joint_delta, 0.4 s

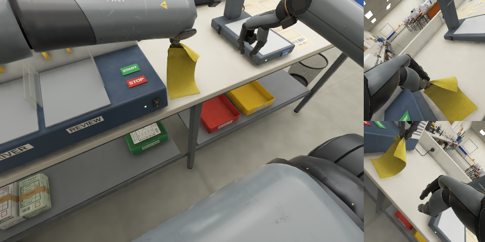R joints -25 78 35 118 87 -67 0, 469 -467 917, -1 0 -100, 97 26 -1, 4, tips 17 32 124, 25 61 125, 6 44 75, -13 40 67. L joints 109 13 -88 80 68 -63 80, 568 -255 967, 7 -4 -100, -94 34 -8, 0, tips 16 -39 124, 24 -52 125, 6 -49 124, -14 -43 56. Torso joints 530. Head -28 56. Camera 113 -33 1273, 49 -26 -83, -47 -88 0

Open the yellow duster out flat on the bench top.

R500500499500499501500501t500499500i500500500m500500500r500500499 L528537515574483490527501t503477491i499515494m500508496r500500500 E501500
